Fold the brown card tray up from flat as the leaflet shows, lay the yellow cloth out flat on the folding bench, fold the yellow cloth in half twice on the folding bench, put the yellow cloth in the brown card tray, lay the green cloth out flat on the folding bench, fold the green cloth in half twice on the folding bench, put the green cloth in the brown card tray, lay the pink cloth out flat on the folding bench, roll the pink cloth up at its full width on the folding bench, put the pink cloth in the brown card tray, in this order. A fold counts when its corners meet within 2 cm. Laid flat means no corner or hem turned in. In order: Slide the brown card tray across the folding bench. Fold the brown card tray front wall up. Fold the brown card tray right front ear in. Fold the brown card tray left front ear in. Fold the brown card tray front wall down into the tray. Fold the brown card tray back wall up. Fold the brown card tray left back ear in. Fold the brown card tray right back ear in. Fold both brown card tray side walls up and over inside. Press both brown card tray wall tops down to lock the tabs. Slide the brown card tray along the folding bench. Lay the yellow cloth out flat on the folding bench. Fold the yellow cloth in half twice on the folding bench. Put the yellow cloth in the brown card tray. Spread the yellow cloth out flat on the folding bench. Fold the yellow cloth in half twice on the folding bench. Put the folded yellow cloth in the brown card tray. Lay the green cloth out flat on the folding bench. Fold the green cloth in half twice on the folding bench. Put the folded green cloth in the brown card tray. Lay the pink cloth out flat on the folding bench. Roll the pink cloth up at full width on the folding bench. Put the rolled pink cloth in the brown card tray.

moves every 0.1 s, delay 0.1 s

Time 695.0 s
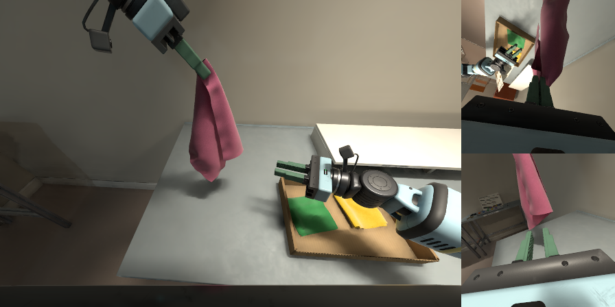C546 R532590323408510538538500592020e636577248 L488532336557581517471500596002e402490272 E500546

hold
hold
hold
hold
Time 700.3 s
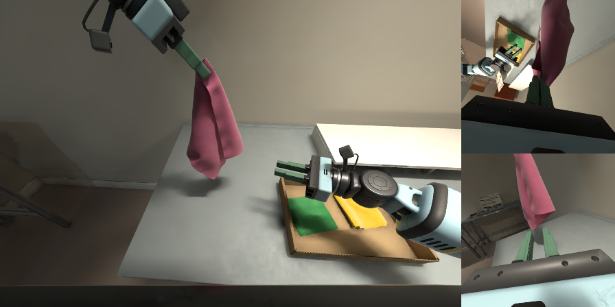C546 R532590323408510538538500592020e636577248 L488532336557581517471500596002e402490272 E500546

L500501498498502509500e510501508
L501501499498502511500e513501509
L500501499498502511500e513501509
L500502498498502511500e513502510
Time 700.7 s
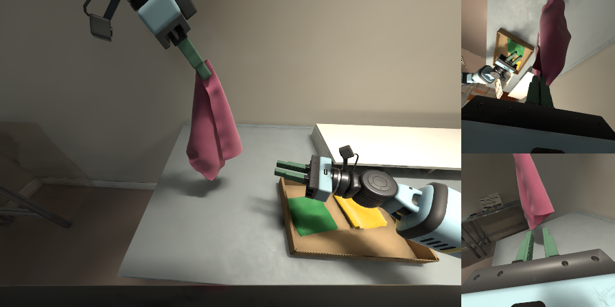C546 R532590323408510538538500592020e636577248 L488533336546588514473499596002e406490275 E500546

L499500498498502511500e514502509
L499501498498502511500e514503509
L500501498498503511500e515503509
L500500498498503511500e517499506
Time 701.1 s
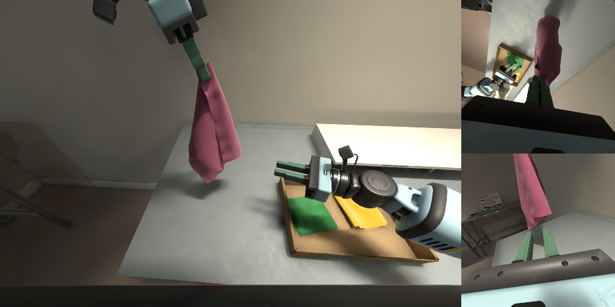C546 R532590323408510538538500592020e636577248 L488533335531595510477498597002e412491279 E500546

L500501498498502511500
L500500498498502511500
L500500498498502511500
L500501498498502511500
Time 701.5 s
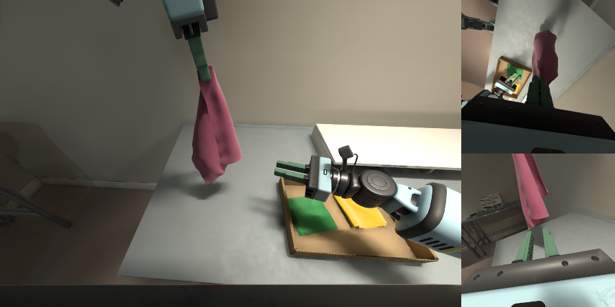C546 R532590324408510538538500592020e636577248 L488534334515599506481497598002e420491281 E500546

L499500498498502511500
L499499498498503510500
L500499498498503511500
L500500499498502511500
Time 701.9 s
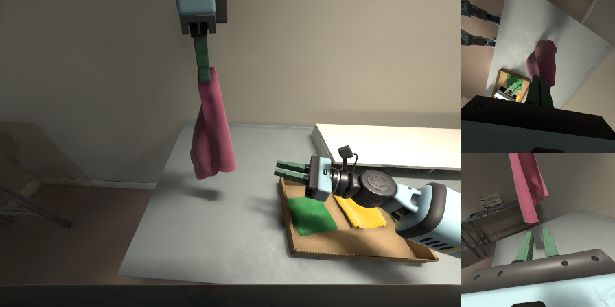C546 R532590324408510538538500592020e636577248 L488534333499600502485498599002e429489282 E500546

L500500499498502511500
L499500499498502511500
L499500498499502511500
L499499498499503511500
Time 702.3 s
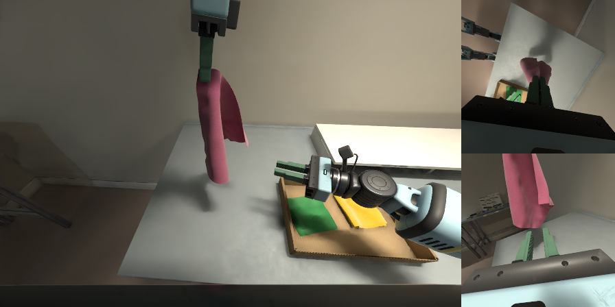C546 R532590324408510538538500592020e636577248 L487534333482598500488498599002e438490283 E500546

L499499499498503510500
L500499499497502510500
L500499499498502510500
L500499499499501507500
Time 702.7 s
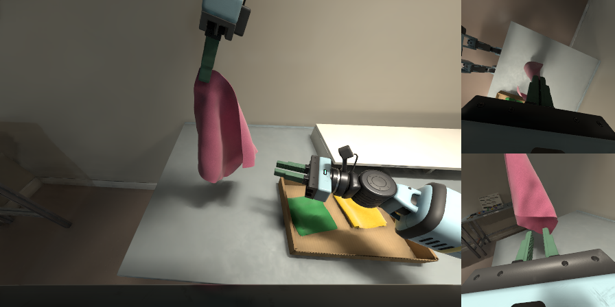C546 R532590324408510538538500592020e636577248 L487533332467594497492500600002e447491283 E500546

hold
hold
hold
hold
